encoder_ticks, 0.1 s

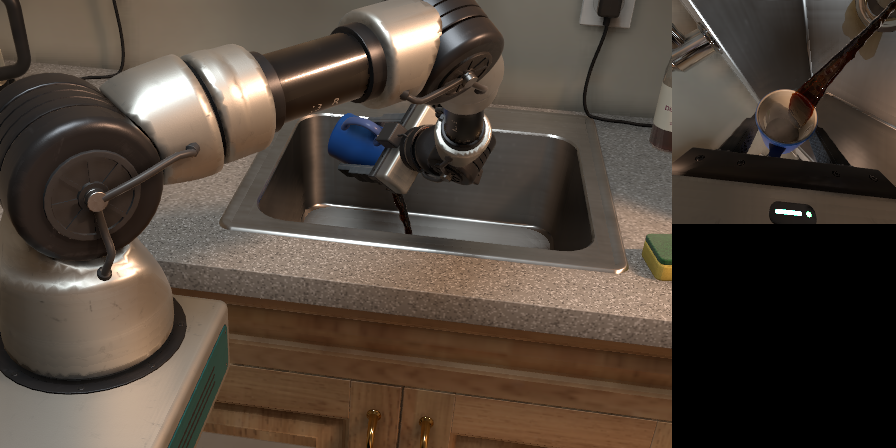R joints 48 79 32 70 63 41 -1, 732 -137 172, 73 57 -38, -65 39 -66, 78. Torso joints 279. Camera -523 -283 766, 85 12 -50, 16 -99 3
2598,2948,2416,2845,2764,2509,2038,78,279

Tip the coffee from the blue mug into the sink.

2612,2981,2432,2824,2776,2549,2043,68,279
